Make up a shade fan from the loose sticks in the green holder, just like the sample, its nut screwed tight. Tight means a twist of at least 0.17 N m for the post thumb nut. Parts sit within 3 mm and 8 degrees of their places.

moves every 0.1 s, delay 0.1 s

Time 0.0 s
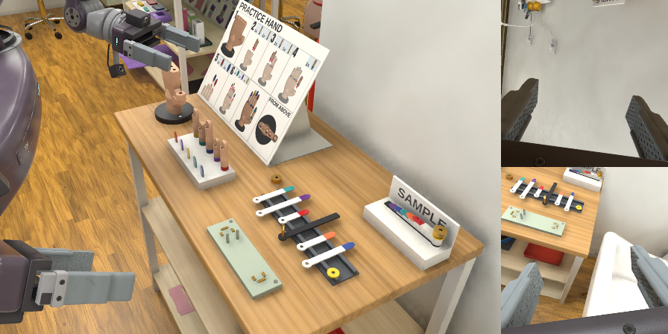C536 R458603340573552544566463435094e417505300 L468588461589518457543504590094e416509488

hold
B503504505
B511514517
B520526531
B526536542
B530542549
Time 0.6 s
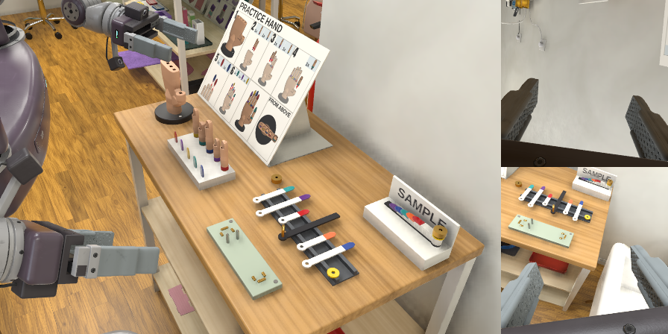C536 R465603353570552549570463439094e425505308 L466587474591518463537503593094e414509496

B531542550
L499499499 B527536543
R499500496 B519526531
B510514517
hold
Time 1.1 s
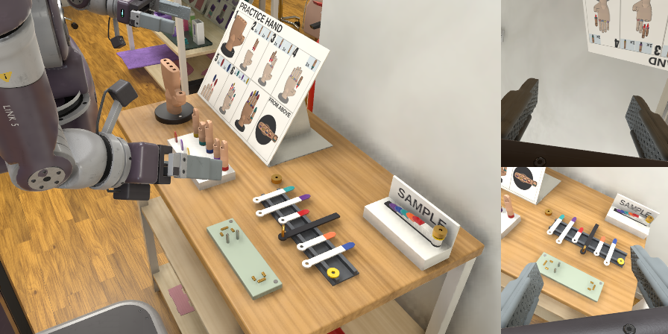C536 R478603390562553558579462451094e445505339 L460588510596518477522504597094e405509523

hold
hold
hold
hold
hold
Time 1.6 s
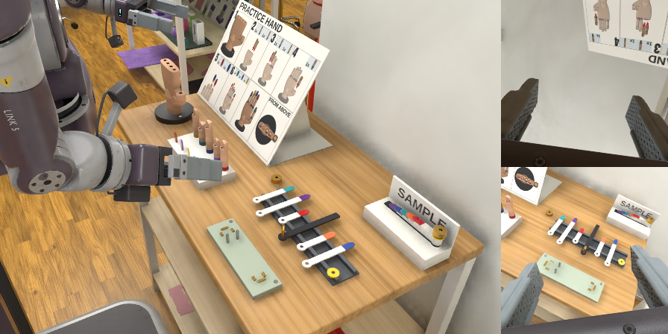C536 R477603389562552559579463451094e446505341 L460588509596518478522504597094e404509524

hold
hold
R505506495494502503478 L492496495
R511512492489504507500 L484493491
R514515490486505508500 L479490489
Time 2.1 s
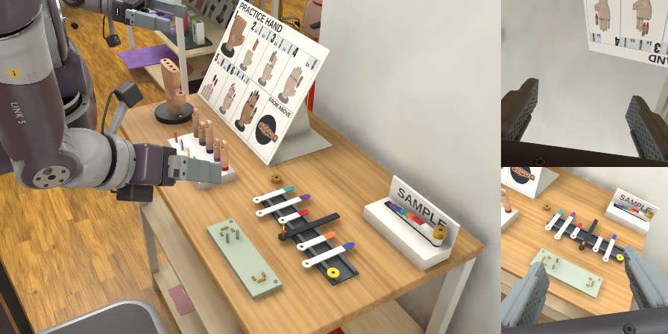C536 R479605388561558555579462452072e448504343 L458587508596518478522504597094e403508524

R517516487484507509500 L478487488
R518515485483507509500 L483486490
R518514486483508509500 L490488494
R520512487484509508500 L495493497
R522509488484509508500
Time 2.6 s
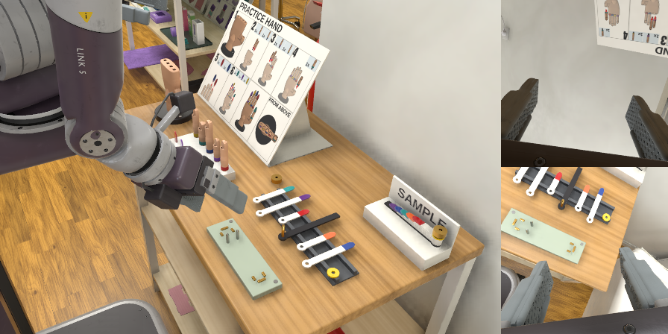C536 R489613381555579527579462452072e459499361 L449581503596518478522504598094e394502521

R524507490484511508500 L500499500
R527506493485512508500
R530503499488514507500
R532501506490516507500
R534500517495517506500
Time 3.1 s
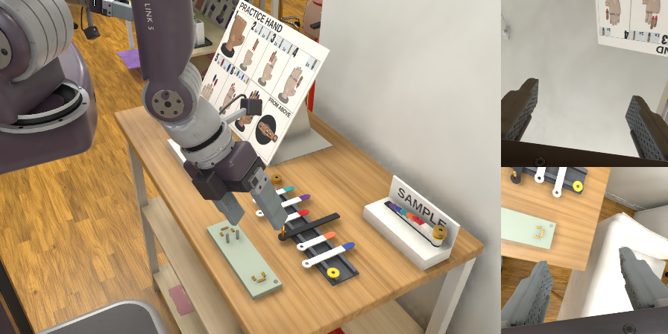C536 R504617378544589495573460445072e465497381 L449580503596518478522504597094e393502521

R536500528501517505500
R534500538506516504500
R531499545511514503500
R527497548514512501500
R522496549516510500500
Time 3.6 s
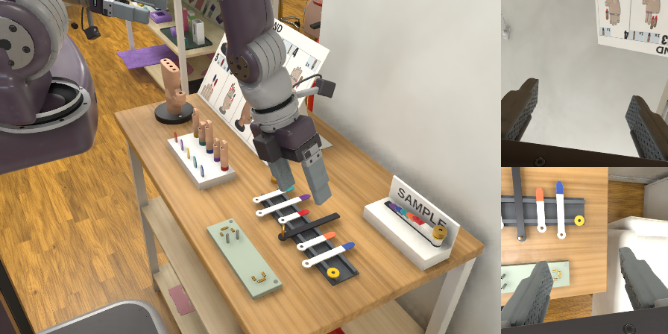C536 R522617397534594492557472423072e478497397 L449581503596518478522504597094e393502521

R518495549518508500500
R516494546518506500500
R512493537515504500500
R508494527512502500500
R504496514507501500500
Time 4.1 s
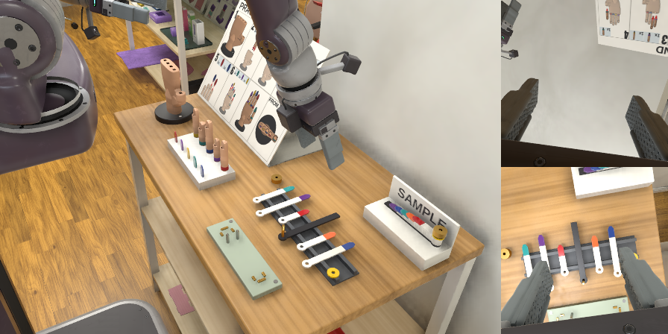C536 R530616420533594512548495412072e478501403 L449581503596518478522504597094e393502521

hold
hold
hold
hold
hold
L498499499
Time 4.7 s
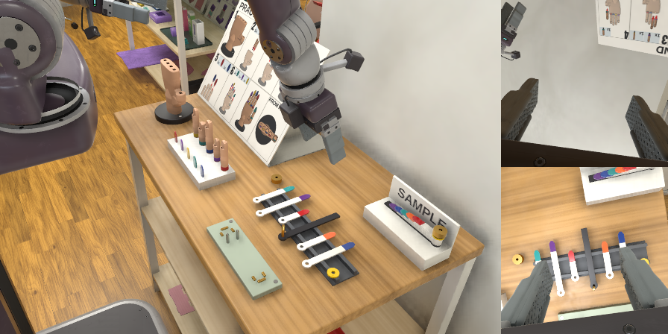C536 R531615424533593518547500412072e477502403 L449581503596518478522504597094e393502521

R499499498 L498498499
hold
hold
hold
R499501499 L499501499
R499506499e500506500 L499506499e500507500
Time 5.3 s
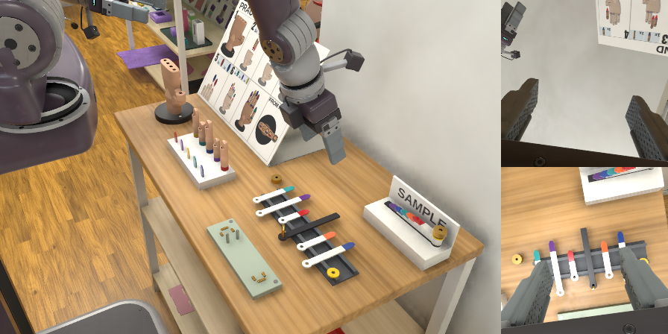C536 R531615423533593518547500412072e477502403 L449580503596518478522504597094e393501521

R499513499e500513500 L499513499e500514500
R499519500e500520500 L499520499e500520501
R499524500e500525500 L499525500e501525503
R499524499e500525500 L499524500e500524502
R500522499e500523500 L499522499e500522500
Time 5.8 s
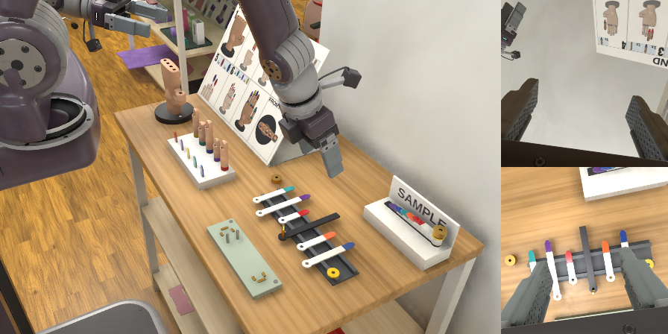C536 R531624423533593518547500412072e477511403 L449589503596518478522504597094e393511522

R499521499e500522500 L499521499e500521499
R499521499e500522500 L499521499e500521500
R499520500e499521500 L499520499e500520500
R499519500e500521500 L499519499e500520499
R499520499e500521500 L499520499e500520499
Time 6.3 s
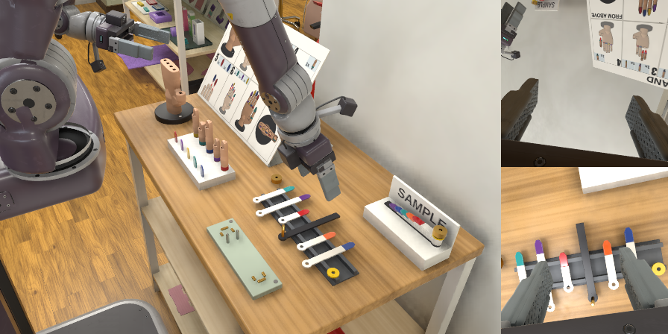C536 R531635423533593518547500412072e477523403 L449600503596518478522504597094e393523522

R499518499e500518500 L499517499e500518498
R499511499e499513499 L499511499e499512495
Re500505500
Re500501500 L499500499e500501499
Le501500501
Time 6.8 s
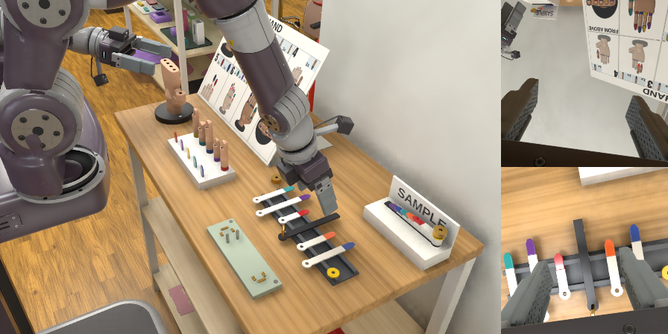C536 R531644423533593518547500412072e477531403 L449609503596517478522504597094e393530521

Re500501500 Le500501500
hold
R500502500500500500460
R500510501500500500460
R500519503500500500460
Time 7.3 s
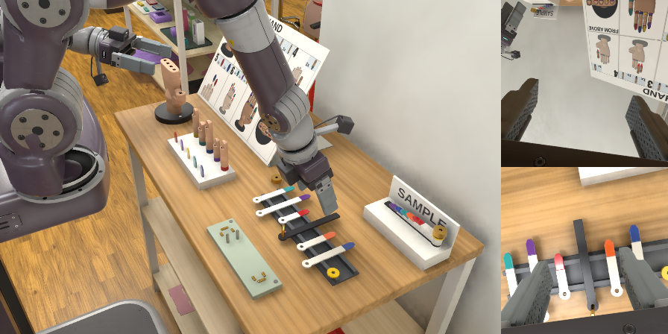C536 R531644423533593518547500412069e477531403 L449609503596517478522504597094e393530521

R500525503500500500490
R500527503
R500524501
R500518500
R499513499
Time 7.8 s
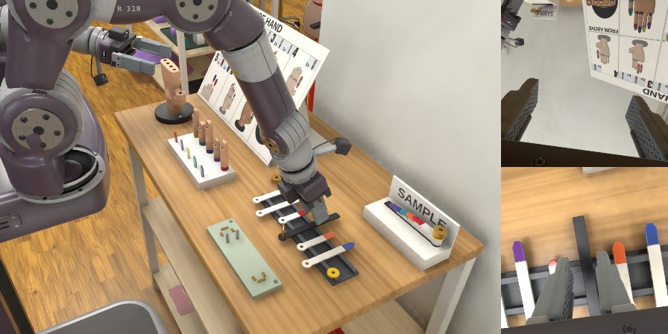C536 R532657425533593517547500412027e479543404 L449609503596518478522504597094e393530520

R499509499
hold
hold
R500499500501500499480
hold
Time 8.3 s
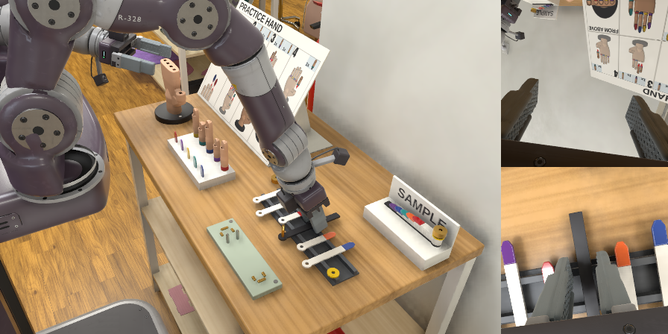C536 R532661425533593518547500412027e479548404 L449609503596518478522504597094e393530521

hold
hold
hold
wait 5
R499491499500503500500
R498483498500507500500
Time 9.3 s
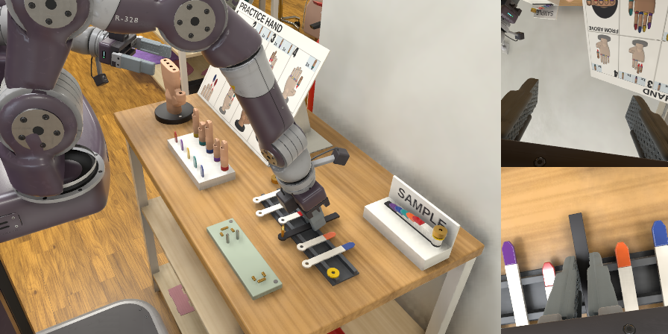C536 R532661425533592518547500412013e478548404 L449609503596517478522504597094e393530521

R496479496500512500500
R494481495500516500500
R493484493499518500500
R492488492499519501500
R491492492500519501500
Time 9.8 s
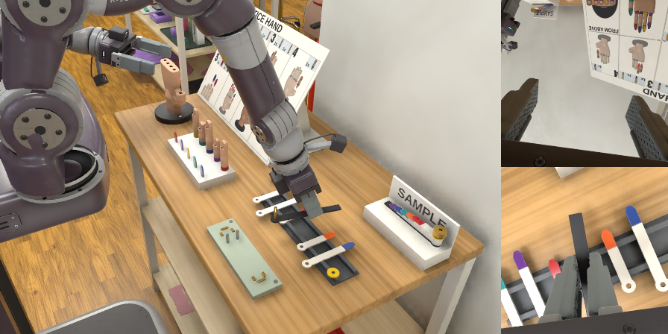C536 R530651423537592510525500403013e476538406 L449609503596517478522504597094e393530521

R491495491500519500500
R490498491499519500500
R488499490499519500500
R488500490500518500500
R489499491500518500500
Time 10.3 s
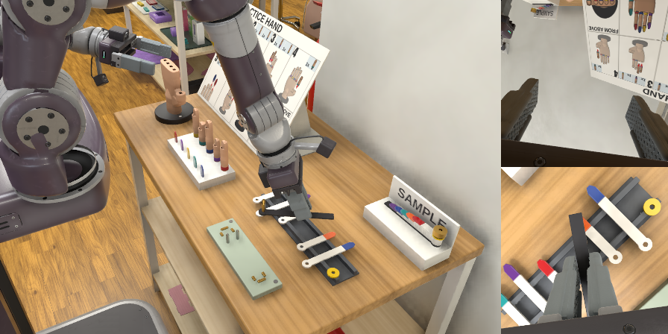C536 R525649419538593496489500401013e475533409 L449609503596517478522504597094e393530521

R488500490499519500500
R488500490499518501500
R488499491500518501500
R488500490500519500500
R488500490500518500500
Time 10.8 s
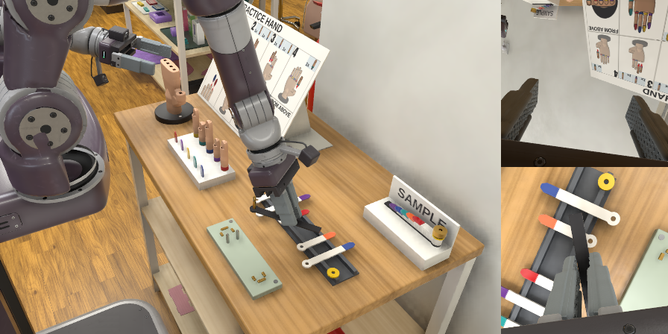C536 R518649413533593482452500412013e474532411 L449609503596517478522504597094e393530521

R487500491500518500500
R488500491500519500500
R488502491499519500500
R487505491499519500500
R487507491500518500500
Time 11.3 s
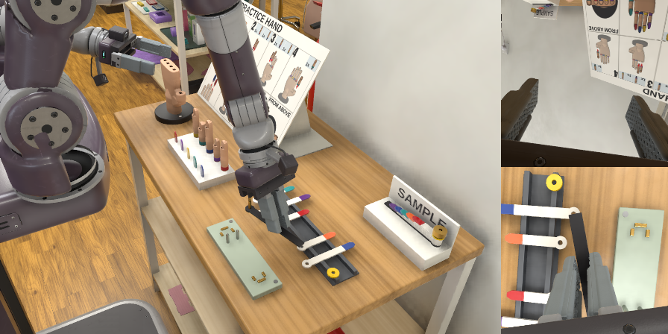C536 R512650409525592471424500434013e474532413 L449609503596517478522504597094e393530521

R489507492500515500500
R491507493500512500500
R494504496500507500500
R497501498
hold
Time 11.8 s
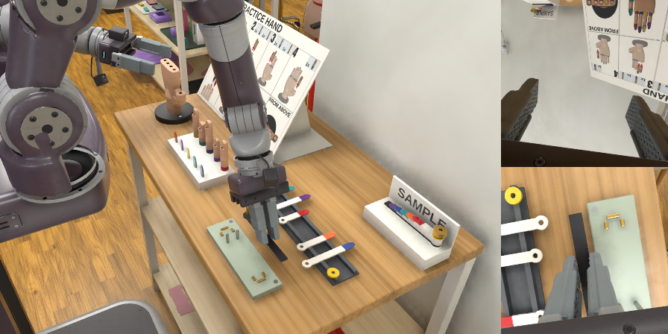C536 R507654406518592466412500453013e475535414 L449609503596518478522504597094e393530521

hold
R493500497501500501500
R486500495
R481500494501500501500
R480500494502501501500
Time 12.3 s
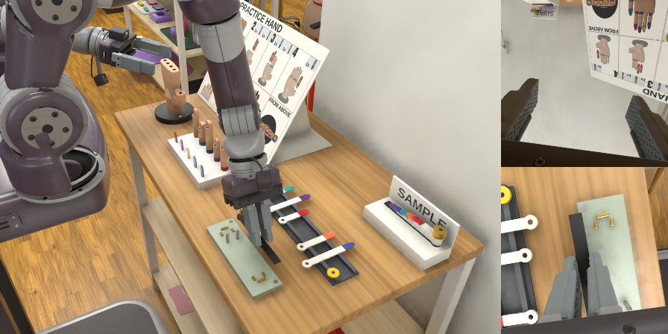C536 R504654405517593467412500453013e474535413 L449609503596518478522504597094e393530521

R484500495
R489500496
R494502497
R498504499
R499507499
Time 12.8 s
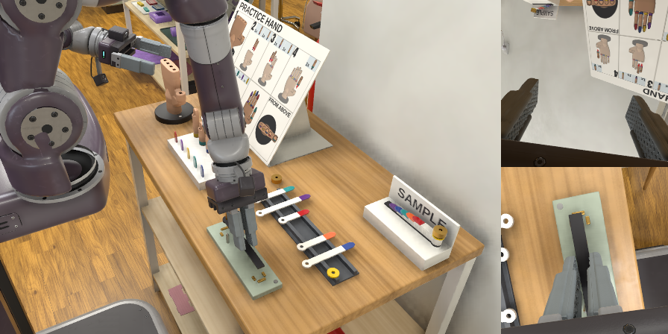C536 R497655403516594469412500453013e471534412 L449609503596517478522504597094e393530521

R499508499
R500507500
R500507500
R500506500
R500505500
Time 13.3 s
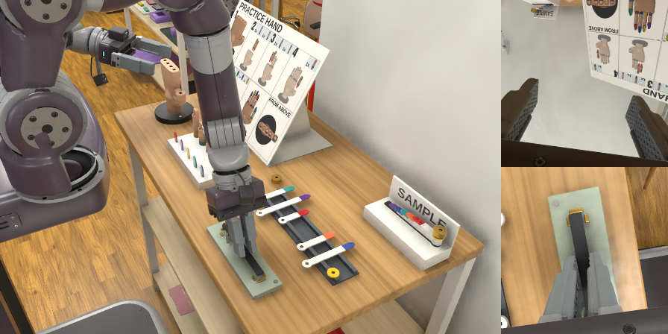C536 R497659403516594469412499453013e472538413 L449609503596517478522504597094e393530521

R500504500e498505499
R500502500e497504498
R500501499e497502498 Le501500502
L500499500
hold
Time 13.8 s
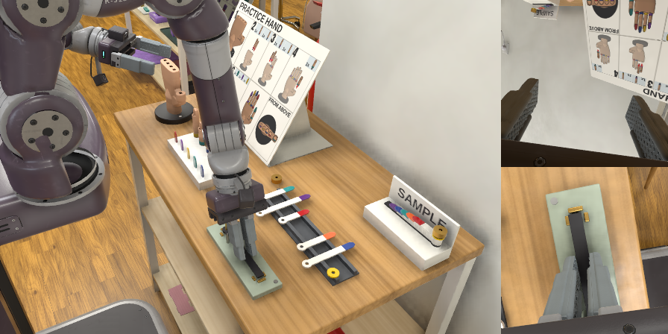C536 R497661403516594468412499453013e471540412 L449609503596518478522504597094e393530520

hold
R500500498
R500500497
R500501498499500499500
R500501499498500499500
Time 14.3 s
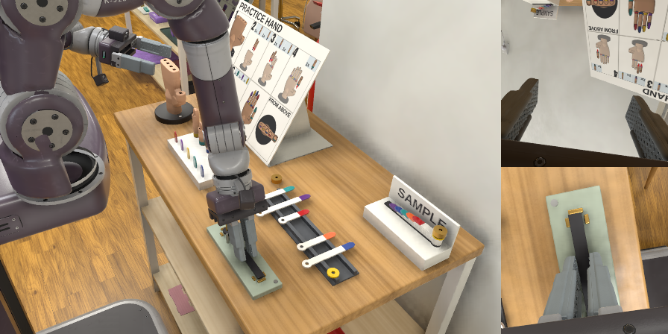C536 R497661402516593468412500453013e471540412 L449609503596517478522504597094e393530521

R499501499498500499500
R499500500499500500514
R499501500500500500511
R500500499
hold
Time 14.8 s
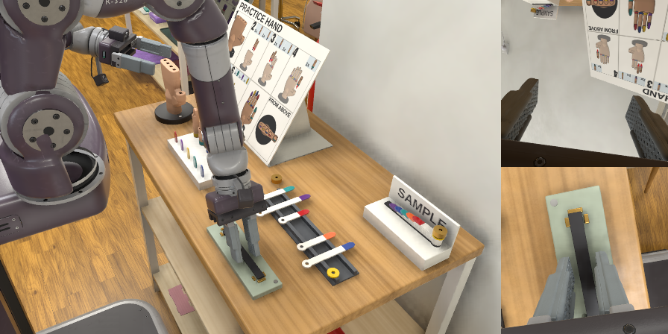C536 R497661402517592466412499453025e471541413 L449609503596517478522504597094e393530521

R500498499
R499491500
R499482500500499500516
R501479502500495500500
R503481504500489500500
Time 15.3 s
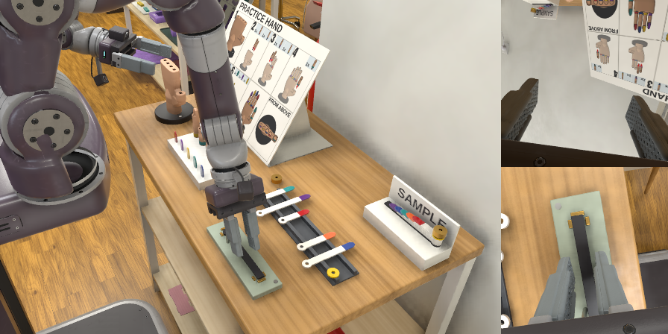C536 R497657402518593467412500453024e469537412 L449609503596517478522504597094e393530521

R505482506500485500500
R506483508500483500500
R506487510500482500500
R506491511500482500500
R508494513500482500500
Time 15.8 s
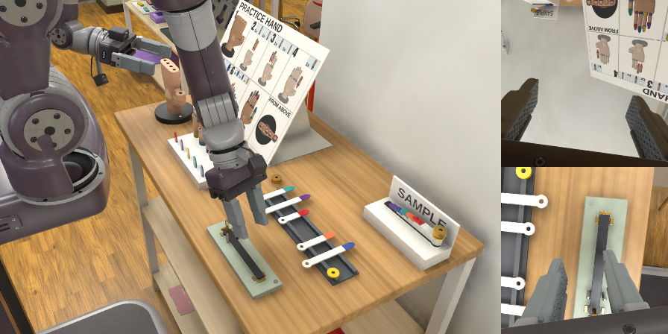C536 R500648407527592474431500428040e464530410 L449609503596517478522504597094e393530521

R509497515500482501500
R509499515500482500500
R508500516500482500500
R508500516501482500500
R508500516501482500500
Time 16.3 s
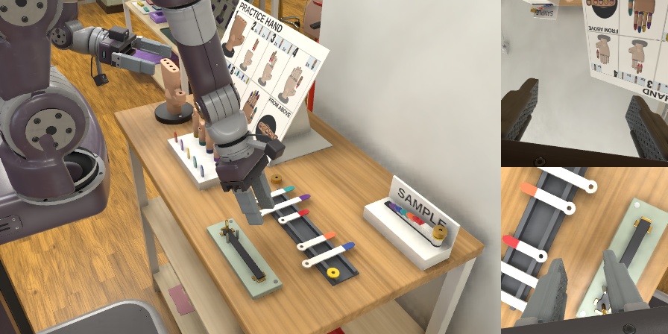C536 R505647416534593484459499409040e463529411 L449609503596517478522504597094e393530521

R508499516501482500500
R508499516500482500500
R508499516501482500500
R509499516501482500500
R508499516501482500500
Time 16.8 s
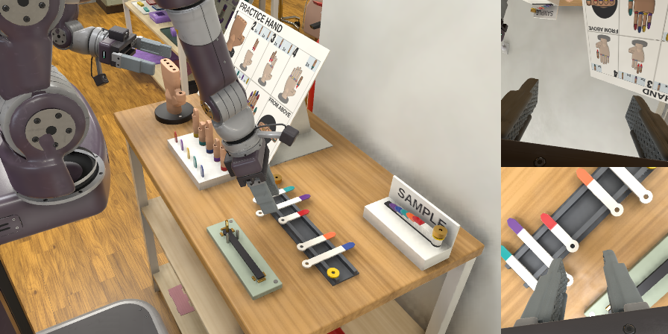C536 R510647425537593497493499400040e464530412 L449609503596517478522504597094e393530521

R508499516501482500500
R507500515501482500500
R507501516501482500500
R507502516500482500500
R508504516500483500500
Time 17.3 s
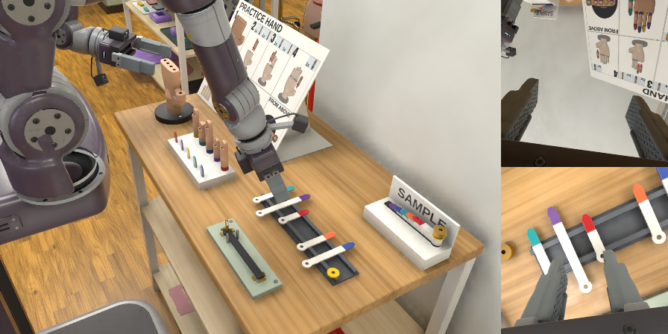C536 R514648433536593509524500403040e466532412 L449609503596517478522504597094e393530521

R507505514501485500500
R505504511501487500500
R502502506
R500500502501498499500
hold
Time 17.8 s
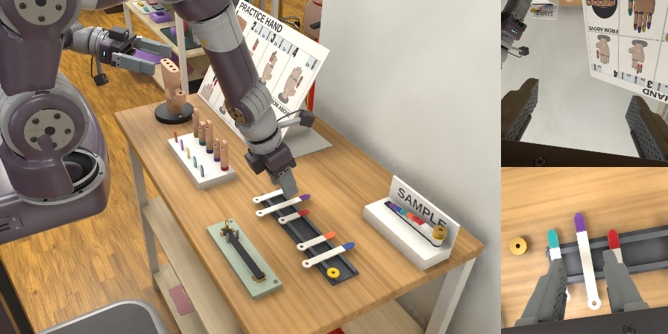C536 R517650440533593517547500412040e469535413 L449609503596518478522504597094e393530521

R499499499500500500500
R500499499
hold
hold
R498496496500506500504
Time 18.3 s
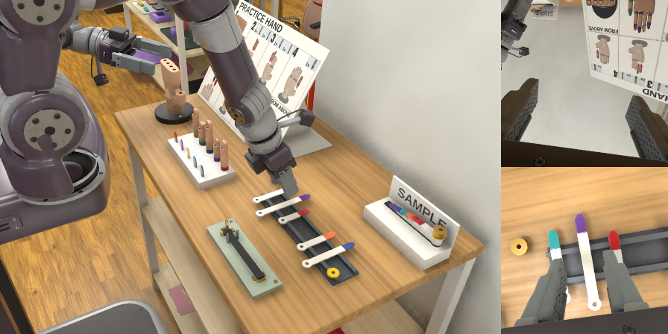C536 R517650440533593518547500412040e469536413 L449609503596517478522504597094e393530521

R497492493500512500500
R497491492500515500500
R496493491500517500500
R495495489500518500500
R494496487500518500500
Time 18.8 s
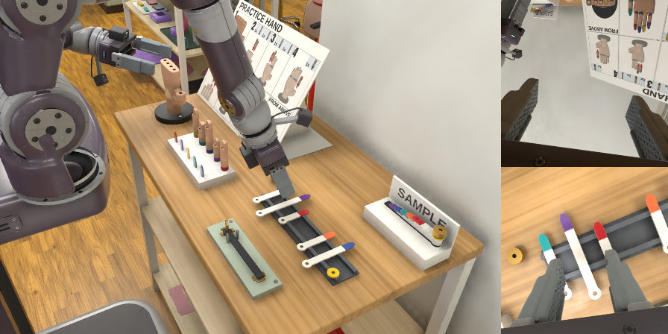C536 R516647436536593509524500403044e468531414 L449609503596517478522504597094e393530521

R492497484500518500500
R492498483499518500500
R492500482499518500500
R491500483500517500500
R491500483500518500500
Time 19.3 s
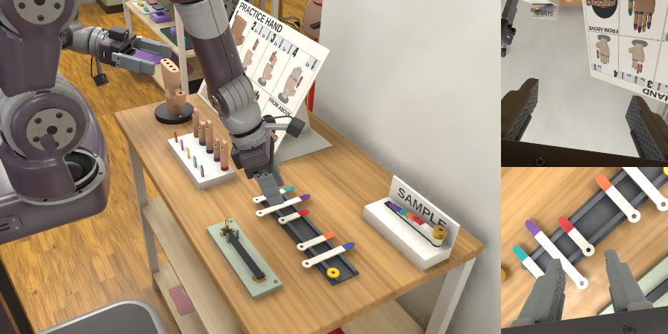C536 R512646428537593496490500400044e466529414 L449609503596517478522504597094e393530521

R491500483499518500500
R490500483499518500500
R490499483500518500500
R491499482500518500500
R491500483500518500500
